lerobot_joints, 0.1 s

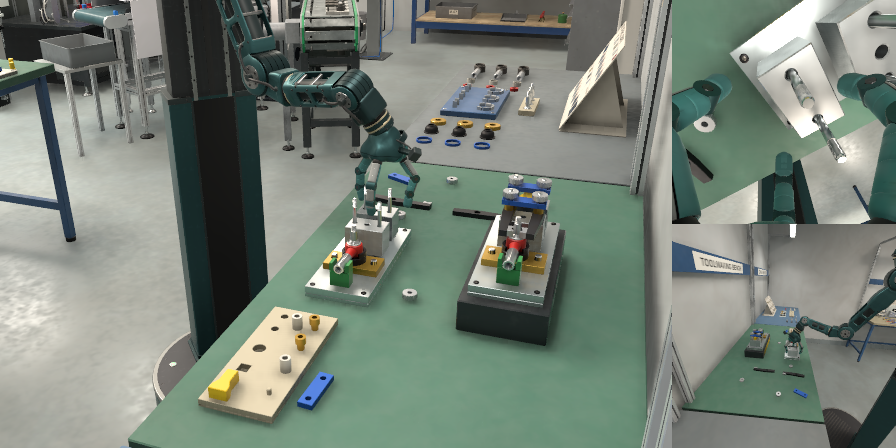R joints -23 20 79 25 -73 124, 500 206 87, 8 -10 -99, -26 -96 8, 99, tips 0 -57 153, 50 29 153, -50 29 152. Torso joints 837. Base. Camera 1752 -415 699, -83 35 -43, 39 92 -2
{"j1.pos": -22.9, "j2.pos": 20.2, "j3.pos": 79.2, "j4.pos": 25.2, "j5.pos": -73.5, "j6.pos": 123.8, "grip.pos": 67, "thumb_x.pos": 0.0, "thumb_y.pos": -57.5, "thumb_z.pos": 152.9, "index_x.pos": 50.4, "index_y.pos": 29.1, "index_z.pos": 152.6, "middle_x.pos": -50.0, "middle_y.pos": 28.8, "middle_z.pos": 152.3, "t1.pos": 837.2, "forward.pos": 0.0, "left.pos": 0.0, "turn_left.pos": 0.0}

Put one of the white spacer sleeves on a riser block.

{"j1.pos": -22.9, "j2.pos": 20.5, "j3.pos": 80.7, "j4.pos": 25.0, "j5.pos": -75.2, "j6.pos": 124.6, "grip.pos": 67, "thumb_x.pos": 0.0, "thumb_y.pos": -57.5, "thumb_z.pos": 152.9, "index_x.pos": 49.6, "index_y.pos": 29.2, "index_z.pos": 152.6, "middle_x.pos": -49.6, "middle_y.pos": 28.8, "middle_z.pos": 152.3, "t1.pos": 837.1, "forward.pos": 0.2, "left.pos": 0.0, "turn_left.pos": 0.0}
